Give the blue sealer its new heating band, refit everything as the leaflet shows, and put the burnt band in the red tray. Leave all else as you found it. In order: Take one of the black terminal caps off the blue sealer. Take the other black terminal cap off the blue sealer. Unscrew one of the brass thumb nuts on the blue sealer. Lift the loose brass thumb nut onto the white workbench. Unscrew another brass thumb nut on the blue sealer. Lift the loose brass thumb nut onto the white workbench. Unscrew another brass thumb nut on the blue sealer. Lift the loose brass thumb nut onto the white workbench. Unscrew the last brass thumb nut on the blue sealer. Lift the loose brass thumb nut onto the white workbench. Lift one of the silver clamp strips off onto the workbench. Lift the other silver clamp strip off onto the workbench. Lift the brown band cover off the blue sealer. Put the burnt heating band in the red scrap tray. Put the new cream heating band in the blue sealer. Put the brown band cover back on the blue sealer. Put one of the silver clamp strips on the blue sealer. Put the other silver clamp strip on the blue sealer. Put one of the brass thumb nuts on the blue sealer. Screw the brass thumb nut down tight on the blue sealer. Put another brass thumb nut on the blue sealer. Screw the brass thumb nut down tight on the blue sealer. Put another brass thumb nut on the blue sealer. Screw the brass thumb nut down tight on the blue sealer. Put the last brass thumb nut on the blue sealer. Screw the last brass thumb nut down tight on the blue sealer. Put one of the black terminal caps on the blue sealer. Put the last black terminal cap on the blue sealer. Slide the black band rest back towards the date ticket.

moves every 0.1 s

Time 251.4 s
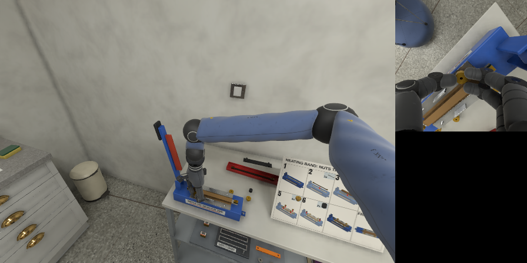C533 R498671380500600500464500593011t500481659i515515660m485515660e599561358

R499500499500497500500t500502499i500498499m500497498
R499500499500491500500t500499500i500501500m500501500e498484501
R499500499500484500500t500498500i500502500m500502500e499489501
R499499499500470500500t500496500i500504500m500504500
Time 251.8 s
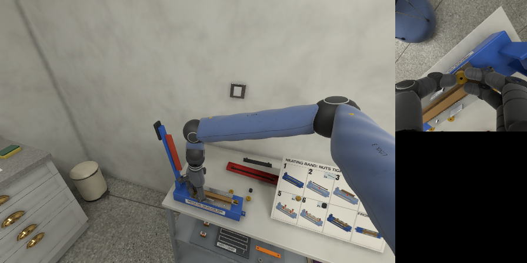C533 R498671380500600500456500590012t500481659i515515660m485515660e598556358

R499499499500458500500t500495500i500505500m500505500
R499498499500453500500t500496500i500507500m500506500
R499499499500452500500
R499498500501452500500e497485500
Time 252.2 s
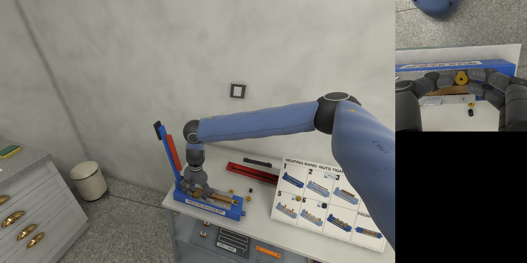C533 R498672380500600500407500537024t500476659i515522660m485522660e598552358

R499499500500452500500
R499499499500451499500
R499498499500452500500e496483500
R499498499500452500500
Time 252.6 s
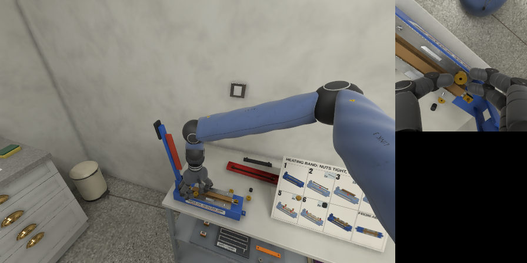C533 R498671380500600500407500463025t500475659i515523660m485523660e595544358

R499498500500452500500
R499500499500452500500e493486500
R499499500500452500500
R499498499500452500500
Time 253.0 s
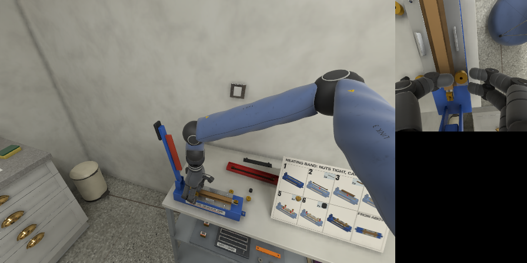C533 R498672380500600500457500410025t500475659i515523660m485523660e592537358

R499498499500452500500e493485499
R500499499500453500500
R499499499500453500500e491484499
R499499499500452500500
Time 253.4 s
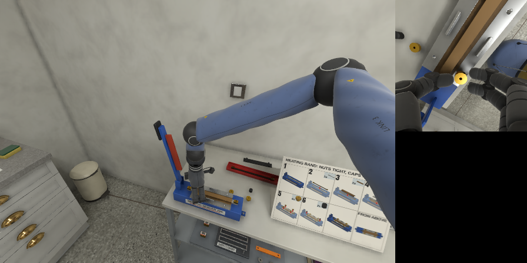C533 R498672380500600500529500404025t500475659i515523660m485523660e588529358

R499498500500452500500
R499498500500452500500e489483498
R499499499500452500500
R499499499500452500500
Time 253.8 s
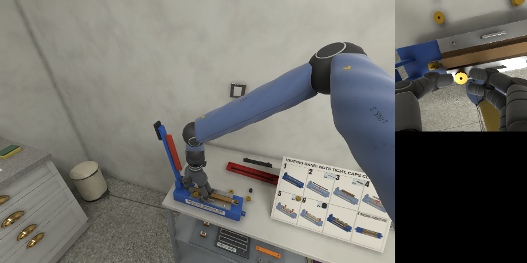C533 R498672380500600500587500450025t500475659i515523660m485523660e583521357

R499498500500452500500e487483497
R499498500500452500500
R499499499500452500500
R500499499500452500500e484483497
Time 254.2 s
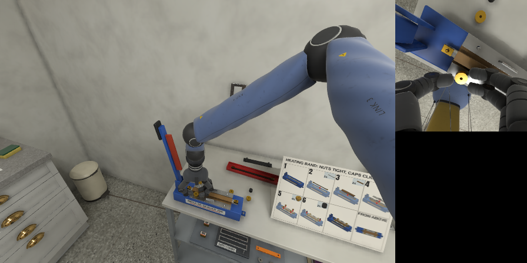C533 R499671380500600500598500522025t500475659i515523660m485523660e577513355

R499498499500452500500
R499498499500451500500
R499499499500450500500
R499499499500462500500
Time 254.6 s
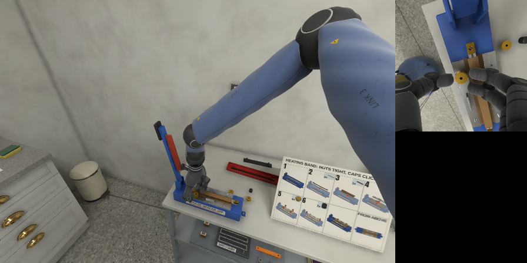C533 R499672380500600500555500583025t500475659i515523660m485523660e569505353

R499499500500482500500
hold
hold
hold
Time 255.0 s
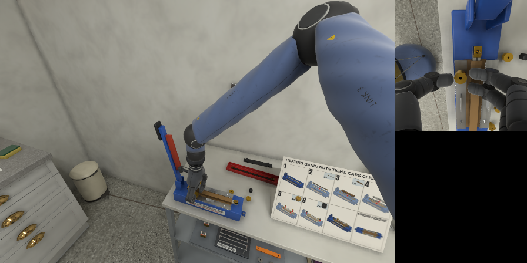C533 R499672380500600500541500591025t500475659i515523660m485523660e567504353

Rt500507500i500495500m500495500
hold
Ri500495500m500495500
Rt500499500i500495500m500495500
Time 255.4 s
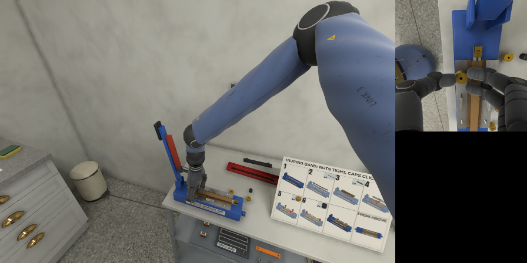C533 R499672380500600500541500591016t500480659i515519660m485519660e567504353

Ri500495500m500495500
Ri500495500m500495500
R499499499i500495500m500495500
Ri500495500m500495500
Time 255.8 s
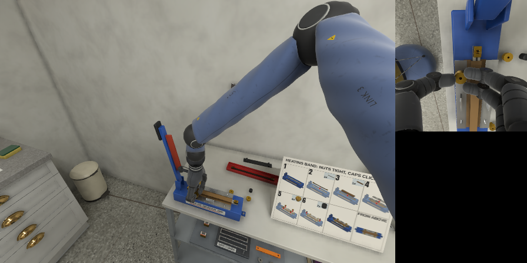C533 R499672380500600500542500591012t500478659i515513660m485513661e567504353

Rt500501500i500499500m500499500
Rt500504498i500498498m500498498
Rt500507497i500497498m500496497
Rt500508496i500494497m500494496
R499499499500512500500i500494497
R499499499500532500500t500508496i500493496m500492496e510513504
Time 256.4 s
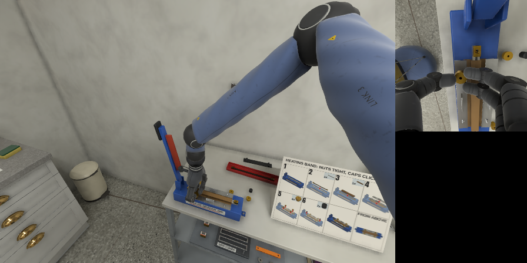C533 R499672380500600500548500588012t500480659i515514660m485514661e569505353

R499499499500545500500
R499499499501549500500
R499499499501550500500e517520505
R498499499500550500500
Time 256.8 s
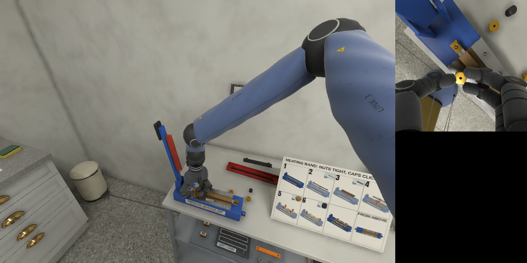C533 R499671380500600500594500534011t500480659i515513660m485514661e576512355

R498499499500550500500
R498499499500550500500e516520504
R498499499500550500500
R498499499500549500500
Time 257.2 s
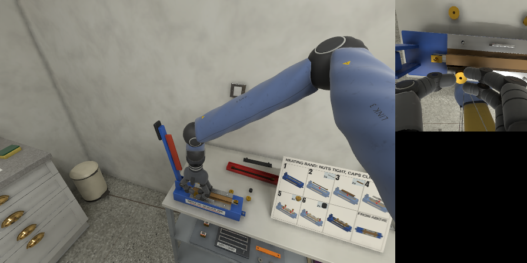C533 R499671380500600500591500458011t500480659i515514660m485514661e583520357

R498499499500549500500e512521503
R499499499500549500500
R499499500500549500500
R499500500500549500500e509519502
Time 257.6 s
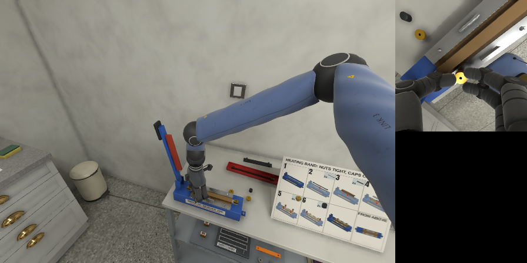C533 R499671380499600500537500407011t500480659i515513660m485514661e589529358

R499500500500548499500
R499500500500547499500
R499500500500547500500
R499500499500548500500e508518501
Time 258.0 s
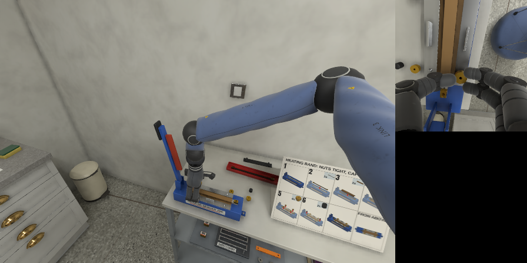C533 R499671380500600500464500407011t500480659i515514660m485514661e592537358

R499500499500547500500
R499500499500547500500
R500500499500547500500e506517500
R500500499500548500500
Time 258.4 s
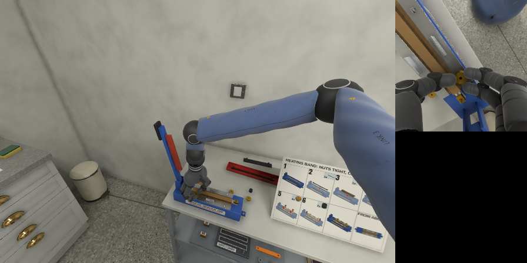C533 R498672380500600500411499454011t500480659i515514660m485514661e595544358

R500500499500547500500
R500500499500547500500e503515500
R500500499500547499500
R499500498500547499500
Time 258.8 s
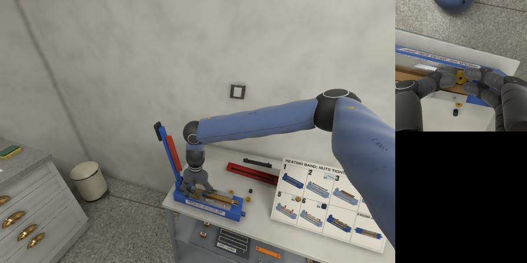C533 R498673380500600500403500526011t500480659i515514660m485514661e597552358

R500500498500547500500
R500500498500547500500e505515499
R500500498500547500500
R499500498500541500500
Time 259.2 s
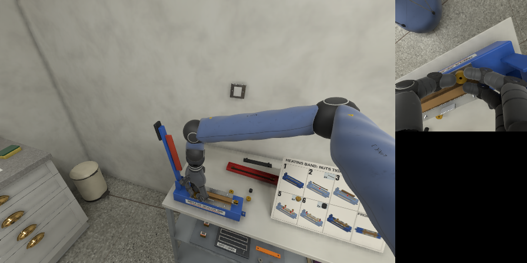C533 R499672380500600500445500584011t500480659i515514660m485514661e599557358

R499500498500523500500
hold
hold
Ri500493497e499492501
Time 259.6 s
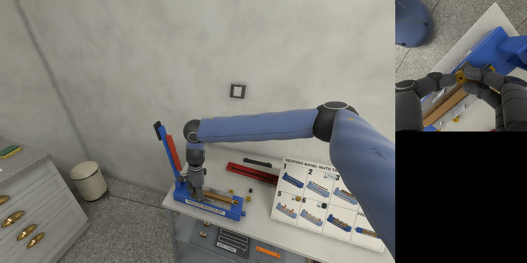C533 R498672380500600500464500593011t500480659i515514660m485514661e599560358

R499500498500497500500t500503499i500497499m500496499
R499500498500491500500t500499500i500501500m500501500e498492502
R499500498500483500500t500498500i500502500m500502500
R499500498500470500500t500496500i500503500m500504500
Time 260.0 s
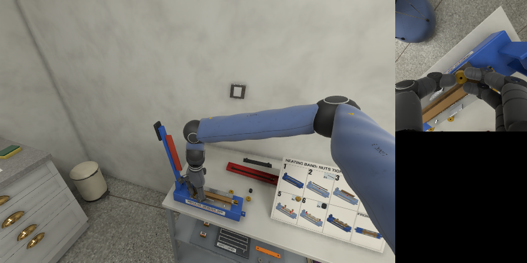C533 R498672380500600500452500588013t500479659i515515661m485514661e598555358

R499499499500457500500t500495500i500504500m500505500
R499498499500452499500t500495500i500508500m500509500e495485501
R499498499500452499500t500498499m500507499
R498498499500452500500m500504499e496483500
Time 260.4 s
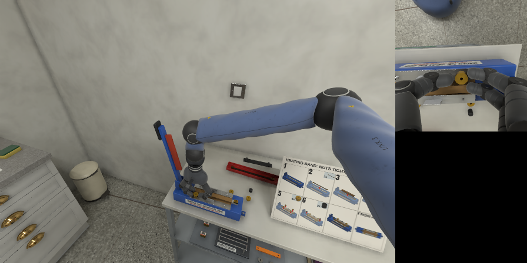C533 R498672380500600500407500536025t500474659i515522661m485522661e596549358

R499498500500452500500t500501500
R500499500500452500500
R500499499500452500500i500500499e494487500
R499499499500452500500
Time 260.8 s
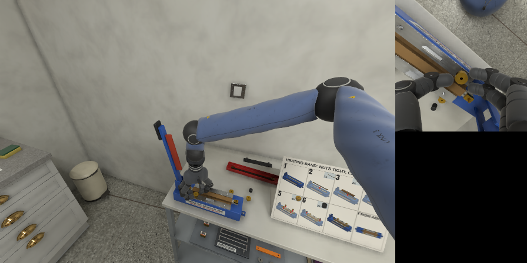C533 R499672380500600500407500463026t500475659i515523660m485523660e594542358

R498499499500452500500e492485500
R499499499500452500500
R499498499500452500500
R499498500500452500500e491483499
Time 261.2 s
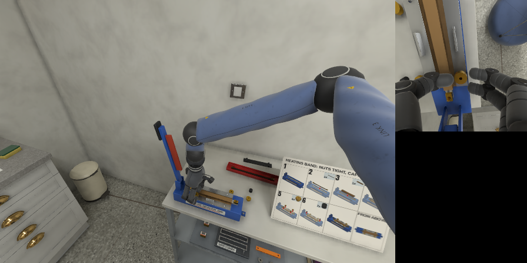C533 R499672380500600500457500410026t500475659i515523660m485523660e591535358

R499499500500452500500
R499499500500452499500
R500499499500453499500e490482498
R499498500500453500500
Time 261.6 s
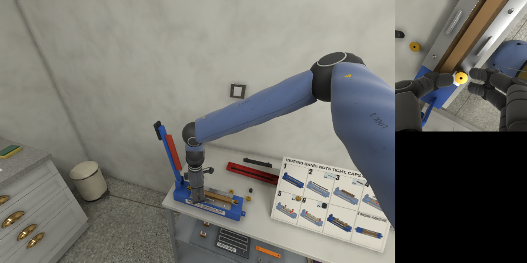C533 R499672380500600500530500404026t500475659i515523660m485523660e586526357

R499498499500452500500
R499498499500452500500e489483498
R499499499500452500500
R499499499500452500500
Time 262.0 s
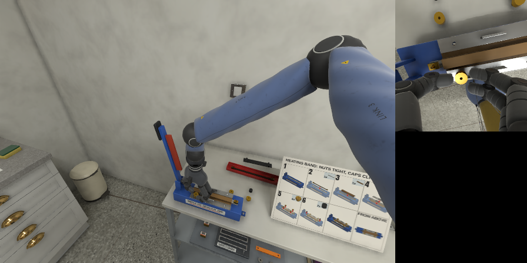C533 R499672380500600500587500450026t500475659i515523660m485523660e580518356

R499499499500452500500e485484497
R499498500500452500500
R499499499500452500500
R499499499500453500500e483485496
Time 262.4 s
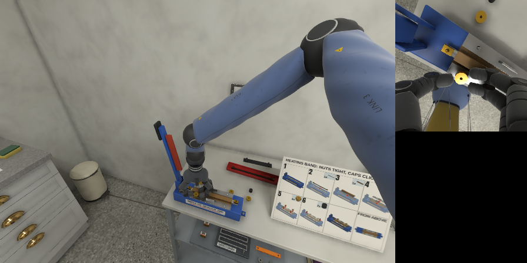C533 R499672380500600500597500523026t500475659i515523660m485523660e574510355

R499498499500452500500
R499498499500451500500
R499498500500451499500
R499499500500462499500
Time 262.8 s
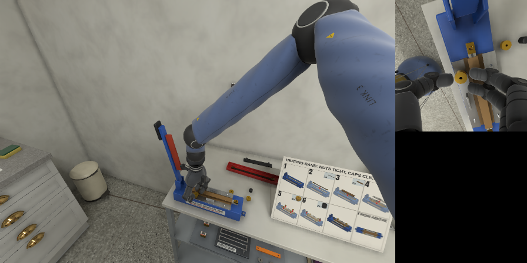C533 R499672380500600500555500584026t500475659i515523660m485523660e565502352

R499499500500483500500
hold
R500499499500500500500
Re498502501
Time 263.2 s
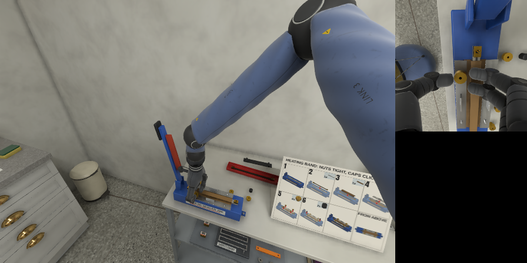C533 R499672380500600500541500591026t500475659i515523660m485523660e563501352

hold
hold
hold
Rt500504500i500496500m500496500
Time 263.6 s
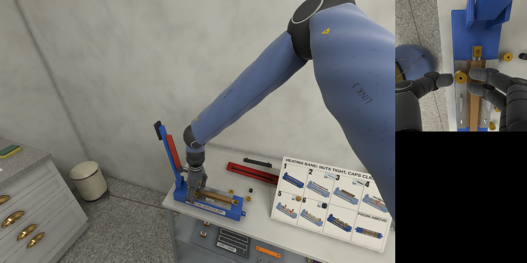C533 R499672380500600500542500591026t500475659i515523660m485523660e563500352

Rt500505500m500495500
Ri500495500m500495500
Rt500504500i500495500m500495500
Rt500498500i500495500m500495500
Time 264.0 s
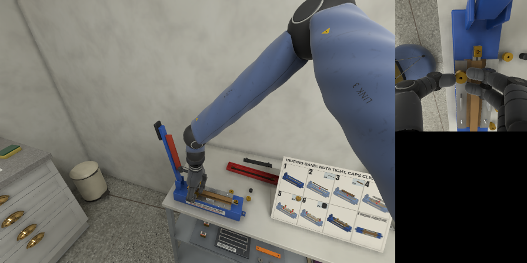C533 R499672380500600500542500591015t500480659i515517660m485517660e563500352

Ri500495500m500495500
Ri500495500m500495500
Ri500495501m500495500
Ri500499500m500498500
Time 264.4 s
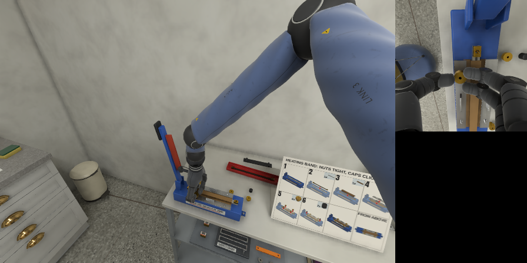C533 R499672380500600500542500591013t500477659i515513661m485513661e563500352

Rt500504499m500499499
R498499498t500506498i500498498m500497498
Rt500508497i500496497m500495497
Rt500507496i500495496m500494496
Rt500509496i500493496m500492496
R499499499500503500500
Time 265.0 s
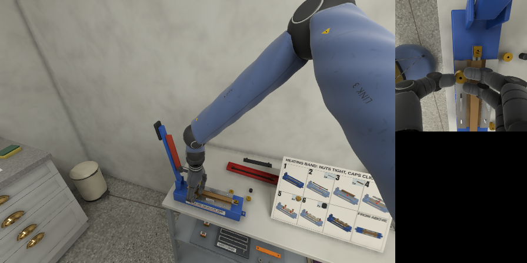C533 R499672380500600500542500591012t500479659i515514660m485514661e563500352

R498499499500521500500t500508496e517516506
R499499499500540500500e532530510
R499499499500548501500
R499499499500550500500
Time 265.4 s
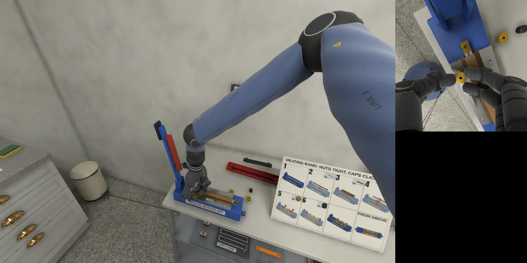C533 R499671380500600500580500559012t500480659i515514660m485514661e573509354

R498500499500550500500
R498500499501550500500e516521505
R498500499501549500500
R498500499500549500500
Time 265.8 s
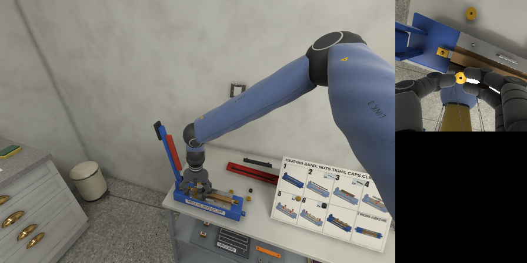C533 R499672380500600500599500487012t500480659i515514660m485514661e581518356

R498500500500549500500e514520503
R498500500500549500500
R499500500500549500500
R499500500500549500500e510522503
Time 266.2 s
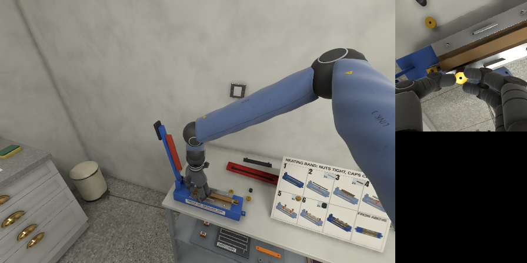C533 R499671380500600500563500422012t500480659i515514660m485513661e587526358

R499500500500549500500
R499500500500549500500
R499500500500547500500e508517501
R499500500500546500500
